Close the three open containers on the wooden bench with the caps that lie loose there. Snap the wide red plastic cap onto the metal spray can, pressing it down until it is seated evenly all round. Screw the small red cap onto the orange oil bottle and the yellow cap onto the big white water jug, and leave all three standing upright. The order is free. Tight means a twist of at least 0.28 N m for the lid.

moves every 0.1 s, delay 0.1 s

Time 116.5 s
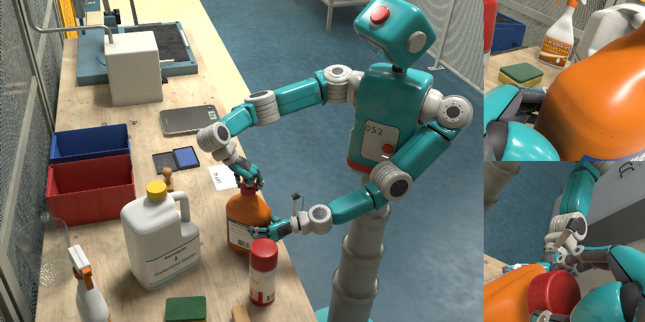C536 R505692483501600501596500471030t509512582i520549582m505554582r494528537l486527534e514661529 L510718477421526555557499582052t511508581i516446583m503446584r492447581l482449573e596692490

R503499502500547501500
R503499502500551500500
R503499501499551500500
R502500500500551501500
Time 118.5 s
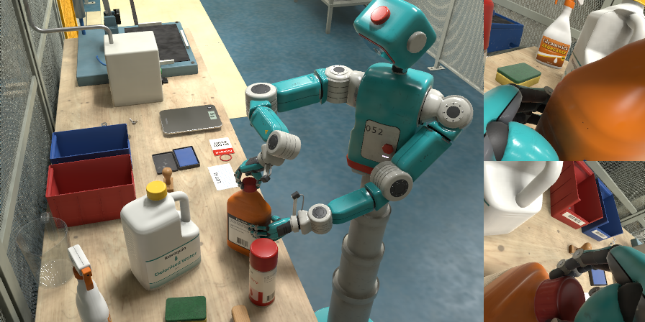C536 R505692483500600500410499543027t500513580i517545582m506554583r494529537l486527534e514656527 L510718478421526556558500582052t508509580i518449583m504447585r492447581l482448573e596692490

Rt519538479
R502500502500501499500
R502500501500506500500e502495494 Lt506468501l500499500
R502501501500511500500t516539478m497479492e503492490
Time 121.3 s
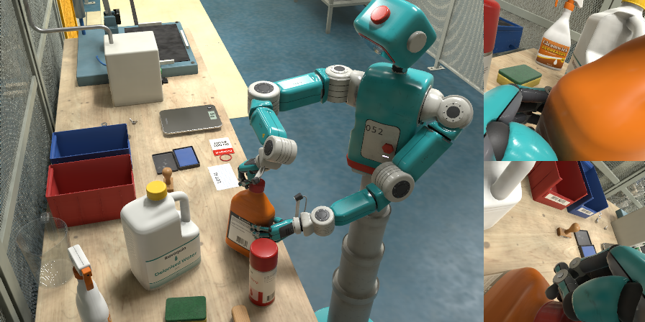C536 R504692483498600501422498562000t521544570i514529577m501536579r494529537l486527534e516654524 L512718477421525556558501581051t506510580i519449583m504448585r493447581l482446573e597693490

hold
hold
hold
Lt512466500
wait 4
R502499501t495503498
R500498501t495500501i500498499m502493496
R499496500t493490508i501505503m502499500r500498502l500499502e501495498
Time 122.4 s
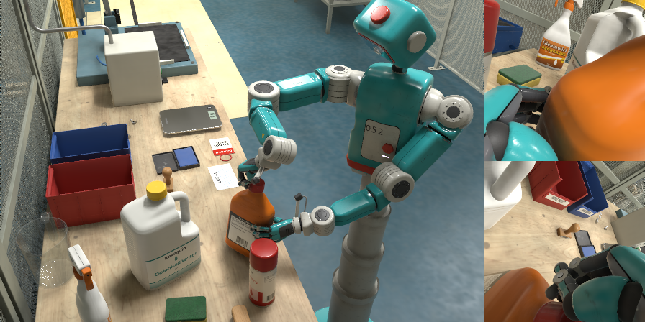C536 R503692483498600501422498562000t522544570i514529577m502535579r494529537l486527534e516653524 L512718477421525556558501581051t507509580i518449583m504447585r492447581l482446573e597693490

R498495500t490479512i502511505m502505503r500498505l501498503e501493498
R498493500t488477512i502513505m501506503r500499503l500499503e501493498 Li495525491r500508499
R498491500t490480509m500505502r500500502e501493498
R499490500t491486505m500502501r500500501l500500501e502492498 Lt507467500
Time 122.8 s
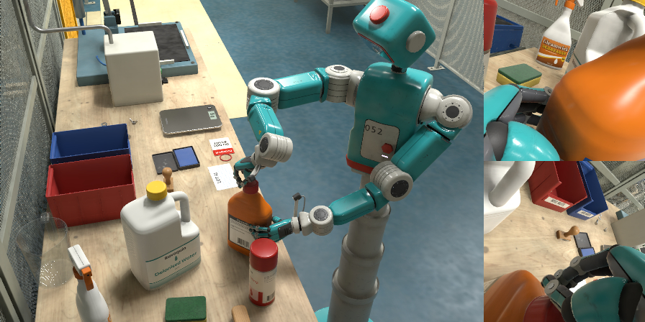C536 R501689483498600501422498562004t516526581i516539582m504542583r494527541l486526537e516650524 L511718478421526556558501582052t511510580i517449584m503448584r492448581l482446573e596692490

R500489501t494493501m500501500r500499502l500500501e502492497
R503488501t494495500m500499499e502492498
R505489501l500500501e502492497 Lt505467500i496525491r501508499
R505493501t499500500m500499500r500501501l500500502
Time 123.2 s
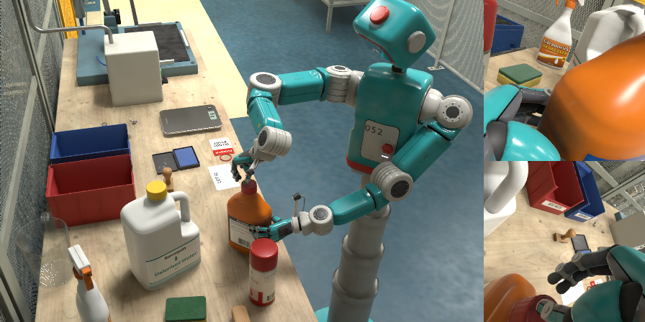C536 R501685483499600500421499562013t509519582i516542583m504542582r494526543l486526538e516646524 L511718477421526556558501582052t512509581i515448583m502448584r492448581l482446573e597693490

R503497502 Lt503468501i498524492
Rt501501500
Lt501468500i502523493
hold
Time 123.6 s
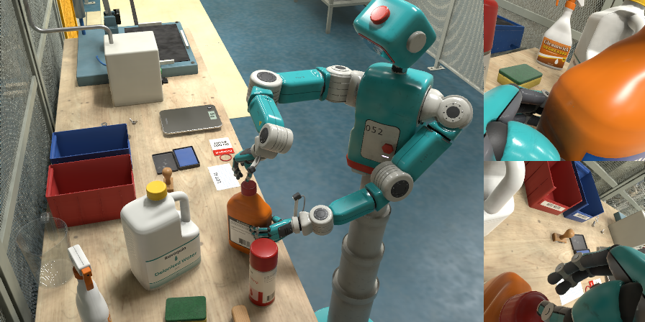C536 R502684483499600500421499562012t510520582i516542583m504542583r494527544l486526540e516646524 L511718478421526555558501582052t512509581i514448583m502448584r492449581l482446573e596692490

hold
R502499500
R501499499 Lt500468500i500524492
hold
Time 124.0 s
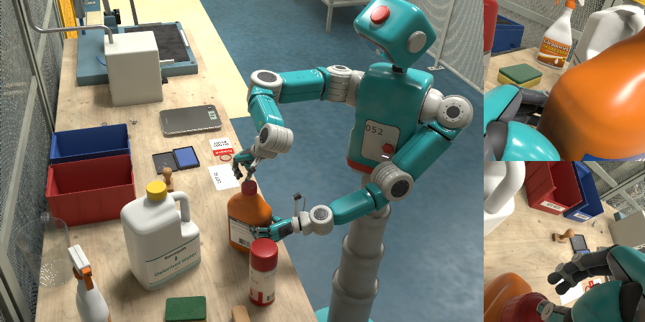C536 R502684483499600500421499562012t510520582i516542583m504542583r494527544l486526540e516646523 L511718477421526556558500582051t512509581i514448583m502448584r492449581l482446573e596692490

hold
hold
R503500501499496500500t500488500i500512500m500512500
R504501501499491501500t500478500i500522500m500522500e499495505
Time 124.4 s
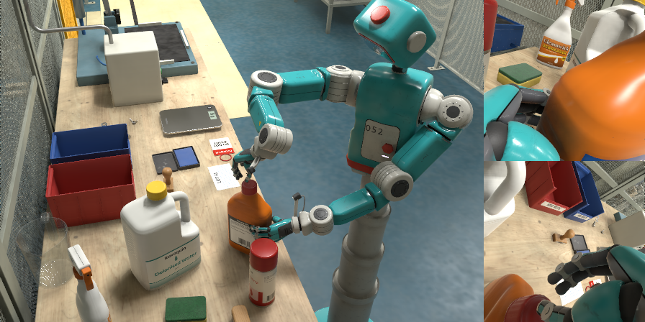C536 R502684483499600500420499560016t510518582i516544583m504544583r494527544l486526540e516646524 L511718478421526556558500582051t511509581i515448583m502448584r492448581l482446573e596692490

R507500502498484502500e498490509
R509500502497479503500e497490512
R510500502496476503500
R509501502495474503500
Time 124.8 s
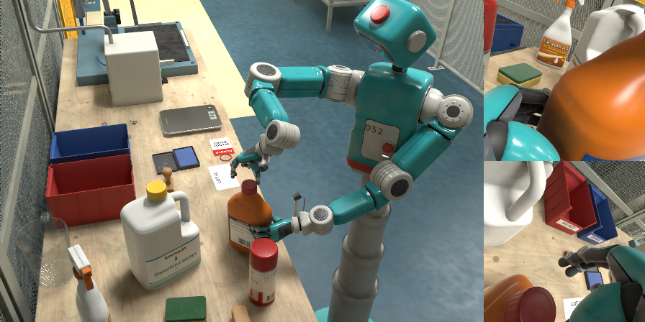C536 R504685483496600495406498535055t510499582i516564583m504563583r494527544l486526540e515642529 L511718478421526556558500582051t511509581i515448583m502448584r492448581l482446573e596692490

R507502502495473503500
R505503501495473502500
R504504501495473501500 Lt500468500
R502505501495473501500
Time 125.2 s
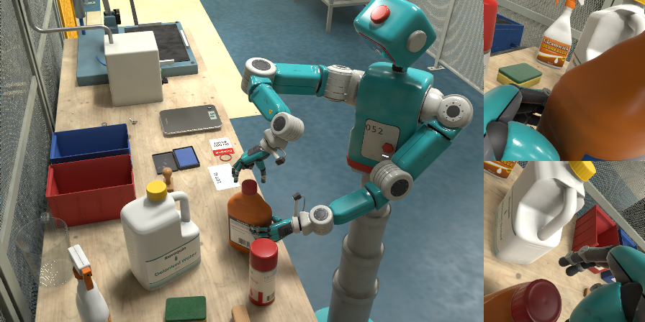C536 R506687483497599486400496496056t510498582i516564583m504564583r494527544l486526540e512645539 L511718478421526556558500582051t511509581i515448583m502448584r492448581l482446573e596692490

R501505501495474501500
R501506501495477501500
R502508501496483500500
R502509501498490500500
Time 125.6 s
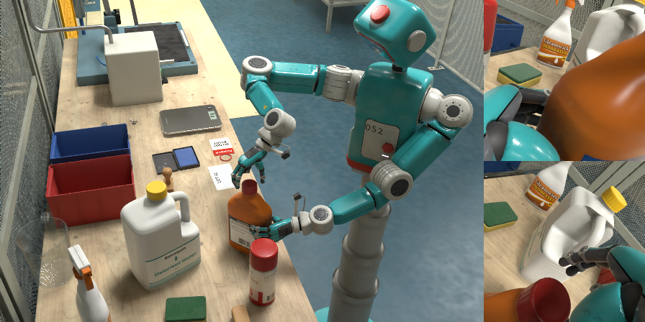C536 R506690483502598479407494464056t510498582i516564583m504564583r494527544l486526540e512648549 L511718478421526556558500582051t511509581i515448583m502448584r492448581l482446573e596692490

R502508501499495500500
R502506501
hold
hold
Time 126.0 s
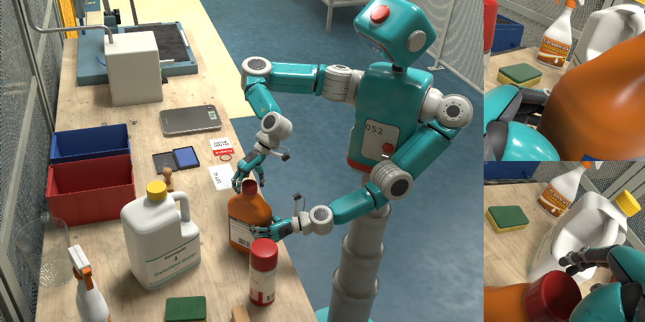C536 R506692483503598478409493460056t510498582i516564583m504564583r494527544l486526540e512649550 L511718477421526556558500582051t511509581i515448583m502448584r492448581l482446573e596692490

hold
R502500502t500506500i500495500m500495500
hold
R502499502t500506500m500495500
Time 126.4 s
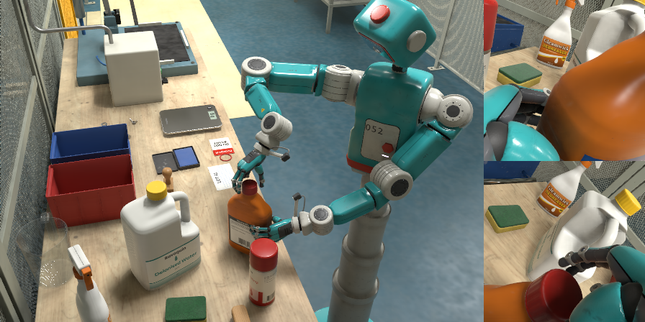C536 R506693483503598478409493460048t510502582i516560583m504560583r494527544l486526540e512650550 L511718478421526556558500582051t511509581i515448583m502448584r492448581l482446573e596692490

Rt500506500i500496500m500495500
Rt500506500i500495500m500495500
Rt500505500m500495500
Rt500505500i500495500m500495500
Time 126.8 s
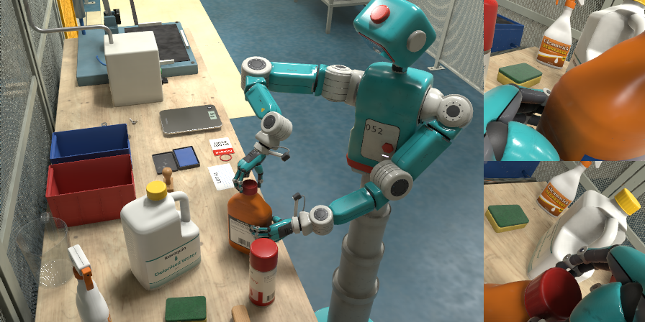C536 R506692483503598478409493460037t510508582i516555583m504555583r494527544l486526540e512650550 L511718477421526556558500582051t511509581i515448583m502448584r492448581l482446573e596692490

Rt500499500i500495500m500495500
Rt500499500i500495500m500500499
Rt500507500i499497500m500496499
Rt502526494i499491498m500490497r500500498l500500498
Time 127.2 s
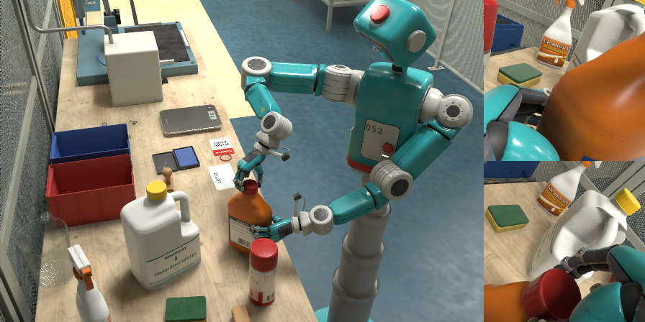C536 R506692483503598478409493460036t510507582i516552583m504553582r494527544l486526540e512650550 L511718477421526556558500582051t510509580i515448583m502448584r492448582l482446573e596692490

Rt504538485i498484496m500482494l501500498
Rt503531490i499486497m500485496
Rt502530489i498484496m499483495r500500498l501500498
hold
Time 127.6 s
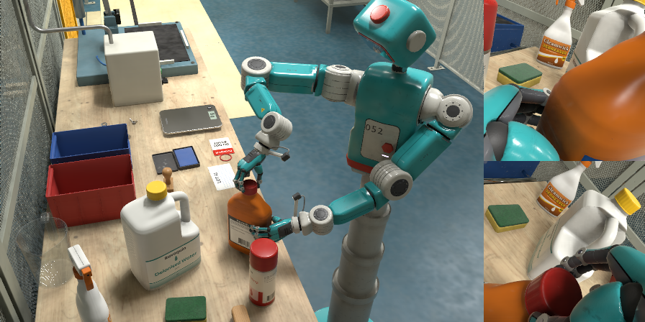C536 R506692483503598478409494460032t511510582i516551583m504553583r494527541l486526538e512650550 L511718478421526556558500582051t510509581i515448583m502448584r492448582l482446573e596692490

hold
Rr499500498l500500498
hold
hold
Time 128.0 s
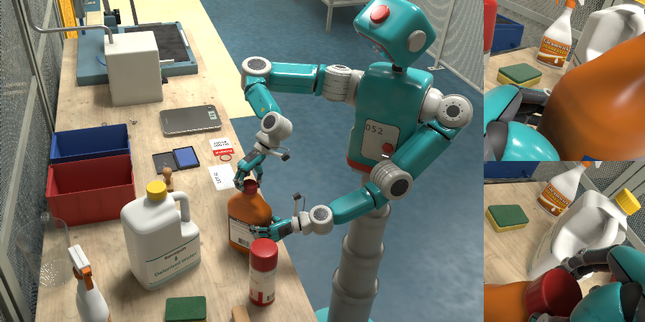C536 R506692483503598478409494460032t510510582i515551583m503552583r493527539l486526535e512650550 L511718478421526556558500582051t510509581i516448583m502448584r492448582l482446573e596692490

Rr500500498
hold
hold
hold
hold
hold
hold
hold
hold
Rt501530489r500501500l500501499
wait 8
R502500501500505500500
R502500501500511500500
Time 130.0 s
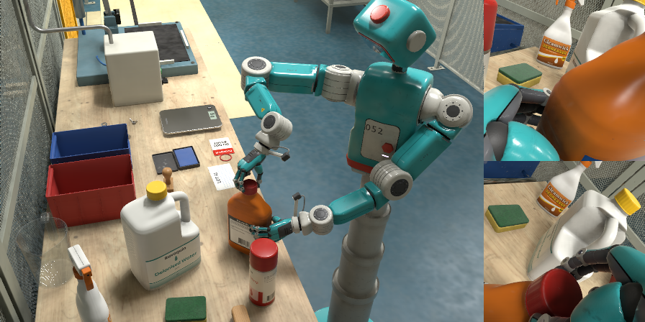C536 R506692483503598478408494461032t510510582i515551583m503552583r494528538l486527534e512649550 L511718478421526556558500582051t510509581i516448583m502448584r492448582l482446573e596692490

R502500501500513500500
R502500501500513500500t504534486i499484496m500482493r500501499l500501500
R502500501500513500500t506537483i498482495m500480492
R502500501500514500500t508540480i498481494m500478491
